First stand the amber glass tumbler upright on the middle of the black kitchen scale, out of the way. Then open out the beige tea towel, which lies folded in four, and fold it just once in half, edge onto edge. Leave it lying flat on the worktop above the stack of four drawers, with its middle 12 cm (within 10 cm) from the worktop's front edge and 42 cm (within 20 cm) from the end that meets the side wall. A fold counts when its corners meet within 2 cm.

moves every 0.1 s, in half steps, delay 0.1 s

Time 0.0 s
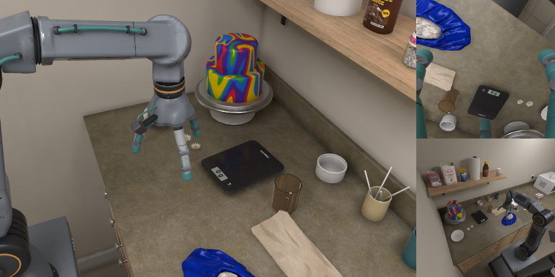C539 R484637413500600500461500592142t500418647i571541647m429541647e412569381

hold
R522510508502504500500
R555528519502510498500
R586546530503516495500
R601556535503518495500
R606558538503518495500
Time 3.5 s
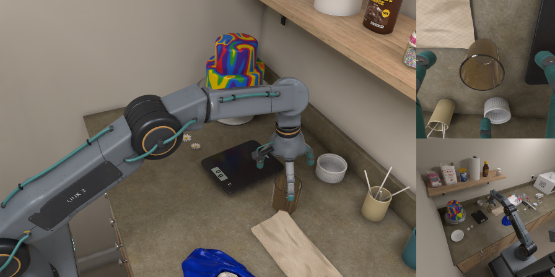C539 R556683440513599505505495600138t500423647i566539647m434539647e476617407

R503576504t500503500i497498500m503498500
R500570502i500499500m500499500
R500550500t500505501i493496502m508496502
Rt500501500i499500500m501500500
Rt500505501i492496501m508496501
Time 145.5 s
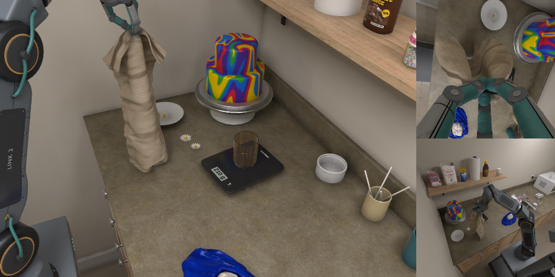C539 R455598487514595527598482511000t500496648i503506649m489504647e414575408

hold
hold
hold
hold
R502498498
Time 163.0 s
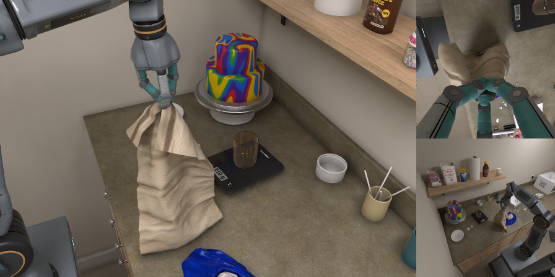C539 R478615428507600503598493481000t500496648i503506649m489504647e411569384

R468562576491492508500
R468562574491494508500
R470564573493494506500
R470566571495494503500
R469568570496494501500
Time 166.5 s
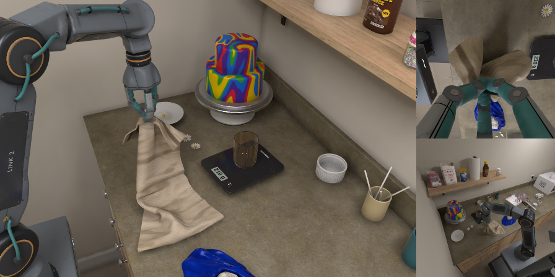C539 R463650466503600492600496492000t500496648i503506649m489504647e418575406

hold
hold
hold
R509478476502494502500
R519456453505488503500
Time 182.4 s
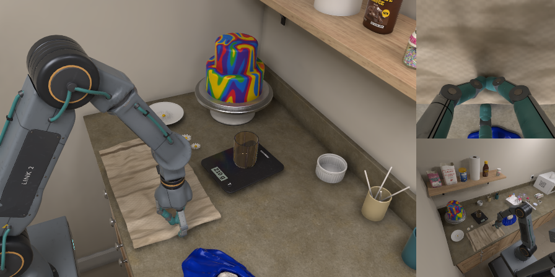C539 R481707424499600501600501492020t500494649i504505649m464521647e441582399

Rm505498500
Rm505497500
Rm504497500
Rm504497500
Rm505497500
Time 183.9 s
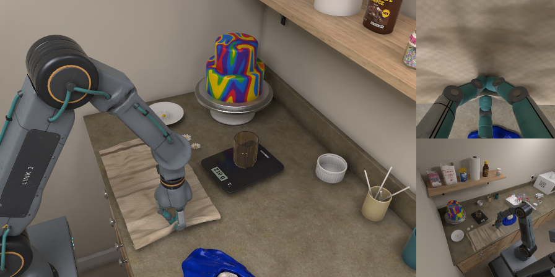C539 R481707424499600502600501492004t500494649i504505649m484509646e441582399

Rm504497500
Rm504498500
Rm504497500
Rm505497499
Rm505497499
Rm506497499
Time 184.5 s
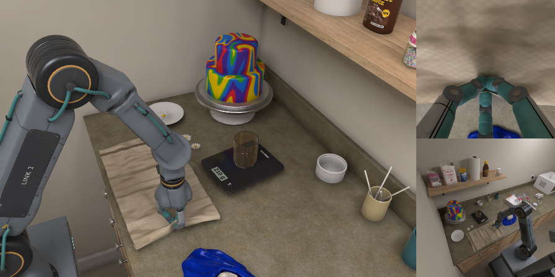C539 R481707423499600502600501492001t500494649i504505649m488507648e441582399

Rt500508496i493494496m504498498
Rt500515492i483488489m514492492
R498498502t500524485i473482478m524486482
R495480507t500531478i466478467m532481473
R495460513i466478467
R491444516
R493446516m531482474
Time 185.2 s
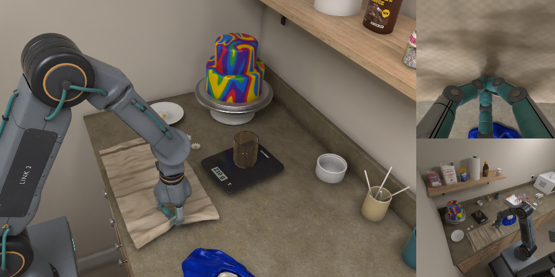C539 R480703425499600501600501492000t500496648i503505649m489506647e437580398

R494464509
R497482505
hold
hold
hold
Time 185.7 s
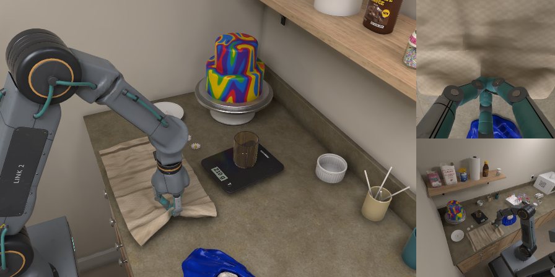C539 R480698427499600501600501492000t500496648i503505649m489506647e434578398

R491468518496500499500
R483438536491500496500
R476416554487502495500
R472412561486502493500
R469410568484502493500
R466410574484500493500
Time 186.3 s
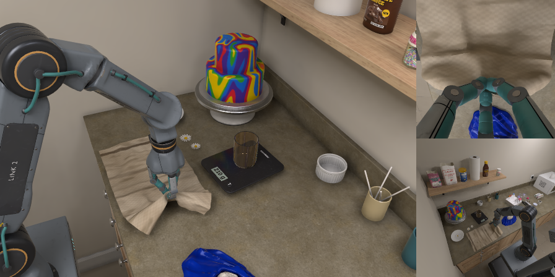C539 R476685435502600494600497491000t500496648i503505649m489506647e425575399

R463414581484500493500
R460422586485500495500
R458434592484500493500
R455448599482500493500
R452468606482500493500
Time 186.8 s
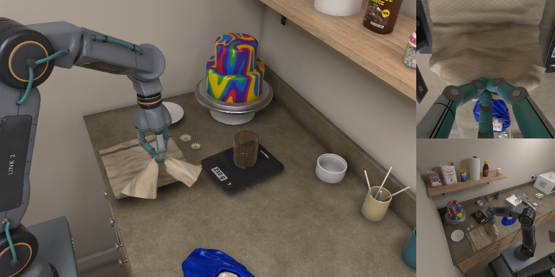C539 R468669453508598483599491492000t500496648i503505649m490506647e420576407

R451490608482500493500
R452520606484500493500
R455546599487500495500
R459566590489500494500
R462576583489500496500
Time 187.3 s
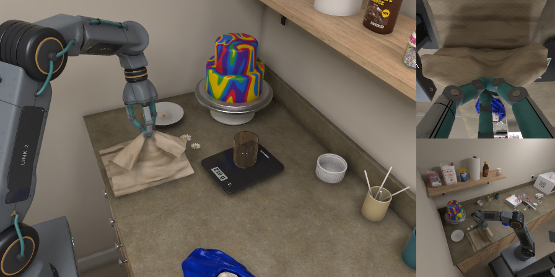C539 R459671474512595471599485493000t500496648i503505649m490506647e420586427

R465578577
R467576570495500497500
R470574565
R472572561498500498500
R475570556
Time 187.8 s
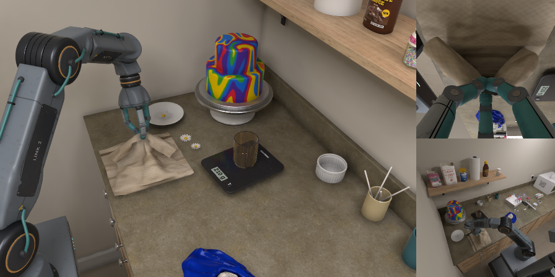C539 R452686490514593466598483494000t500496648i503505649m490506647e420600444

R477568550
R482564540
R486560531
R490552522
R493542516
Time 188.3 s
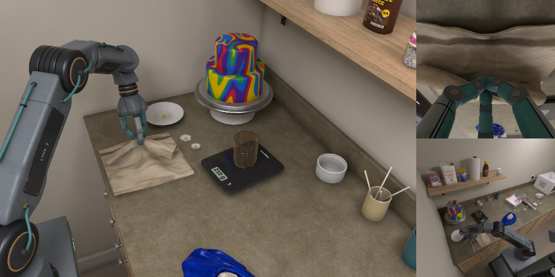C539 R448700500514593465598483494000t500496648i503505649m490506647e419611453

R496526509
R498512502
hold
hold
hold
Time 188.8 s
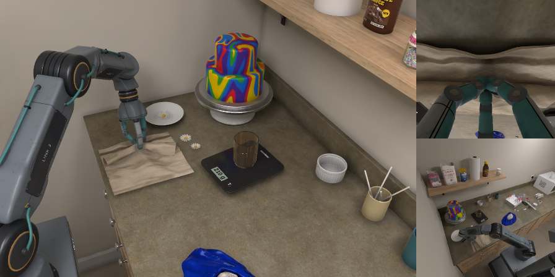C539 R447705501514593465598483494000t500496648i503505649m490506647e419613454

hold
hold
hold
hold
R499496496
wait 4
Rt500529480i467478468m530482475
Rt500517487i478484479m522487483
Rt500495497i501498494m504497494
Rt500480500i519508500m490505500
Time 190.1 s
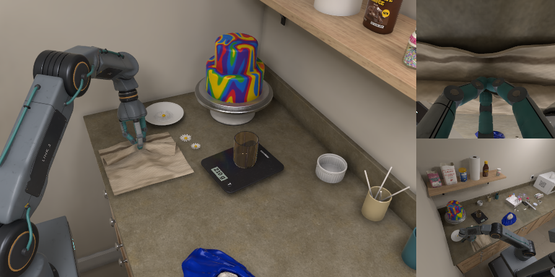C539 R447705501514593465598483494000t500495648i503504648m490506646e419613454

Rt500483499i519510499m487508501
Rt500483499i519510500m486509502
Rt500493499i508504499m493504501
Rt500497500i502501500m499501500
hold
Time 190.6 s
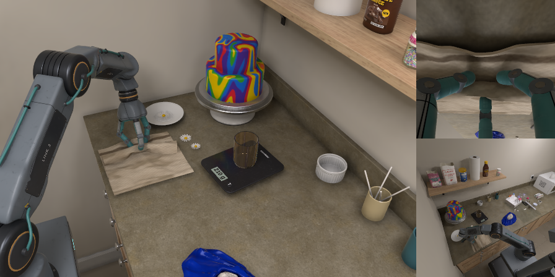C539 R447705501514593465598483494036t500474646i523513646m478513646e419613454

hold
R500498500502500500500
R496502511515502505500
R490504522529502510500
R486504531538502517500
R483502536542502518500
R482496542542502518500
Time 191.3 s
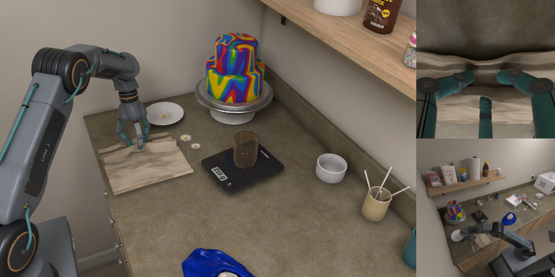C539 R446706505508598480599490491035t500474646i522513646m478513646e420608450

R480488543542502518500
R484472540533502514500
R486454531524500509500
R491430518509500504500
R495416507498500498500
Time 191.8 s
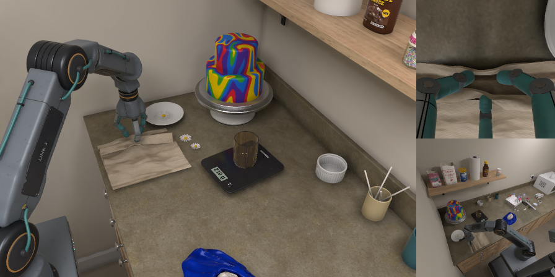C539 R442702514499600503599501489035t500474646i522513646m478513646e420602445

R498432500493500497500
R500460498
hold
hold
hold
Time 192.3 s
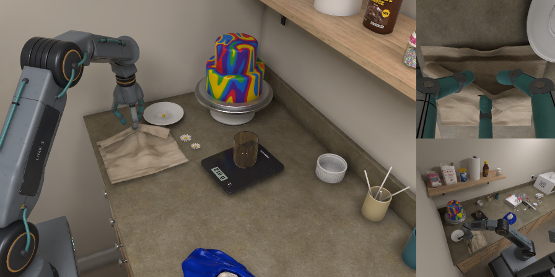C539 R442692515500600501599500489035t500474646i522513646m478513646e419601444

hold
hold
hold
hold
hold
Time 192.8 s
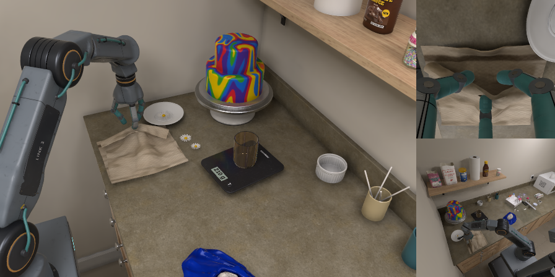C539 R441691515500600500599500489035t500474646i522513646m478513646e419601444

hold
hold
hold
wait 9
R497500496500484500500
R495500495500470500500
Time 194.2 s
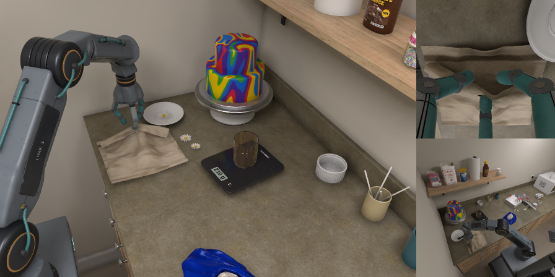C539 R441692515500600500600500491035t500474646i522513646m478513646e419601444

R493500493500458500500
R492500491500454500500
R492500491500452500500
R492500491500450500500
R492500491500450500500
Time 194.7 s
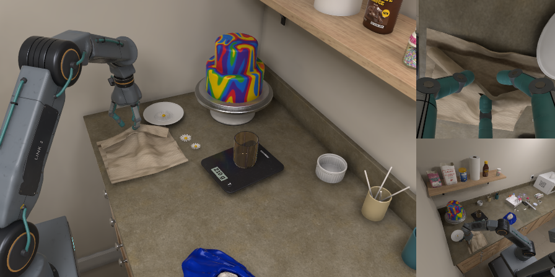C539 R440692514500600500598500520035t500474646i522513646m478513646e418600444

R492500491500452500500
R492500491500452500500
R494500489500452500500
R496500489500452500500
R496500489500452500500
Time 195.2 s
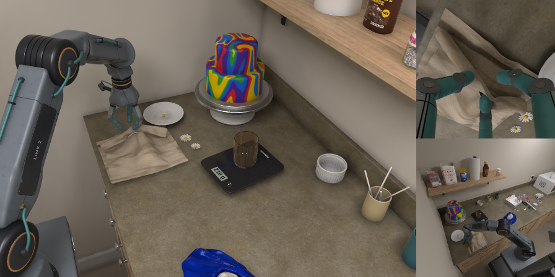C539 R438693512500600500583500555035t500474646i522513646m478513646e417598443

R496498489500452500500
R496500489500452500500
R498500488500452500500
R500500488500452500500
R500500488500452500500
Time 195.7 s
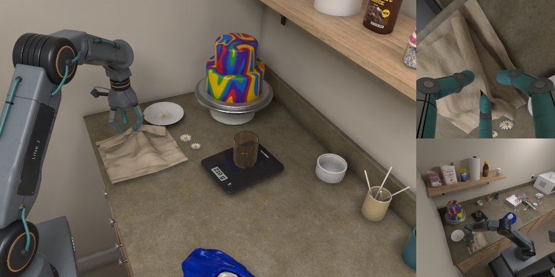C539 R438693510500600500560500580035t500474646i522513646m478513646e417597442

R502500487500452500500
R502500487500452500500
R502500487500450500500
R502500487500450500500
R502500487500452500500
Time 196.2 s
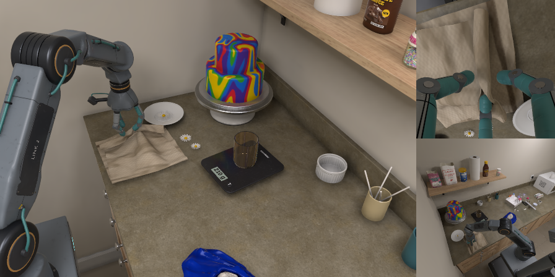C539 R438693508500600500528500596035t500474646i522513646m478513646e417596440

R504500489500452500500
R504500489500452500500
R506500489500452500500
R506500489500452500500
R506500489500452500500
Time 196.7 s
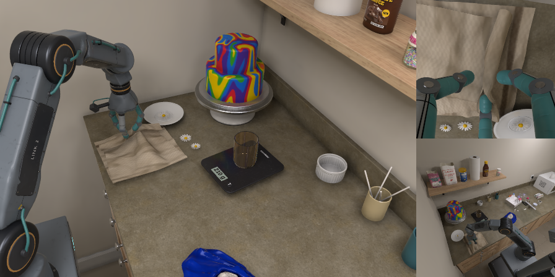C539 R439694506500600500494500600035t500474646i522513646m478513646e417595439

R506500491500454500500
R505500493500468500500
R503498495500482500500
hold
hold
